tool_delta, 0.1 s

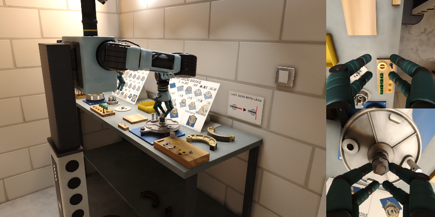R 6 422 1306, 4 100 7, -85 0 53, 23, tips 18 -19 130, 19 20 131, -19 11 128, -19 -10 128. L -300 327 1526, -1 100 0, -81 0 -59, 32, tips 19 24 131, 19 -24 131, -19 -24 131, -19 23 131. Base. Camera 527, 0 29 96, 100 0 0

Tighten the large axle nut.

R503489500507500580485t500505499i500490497m500500500r500500499 L500500500500500500500t500501500i500500500m500499500r500501500 B500500500
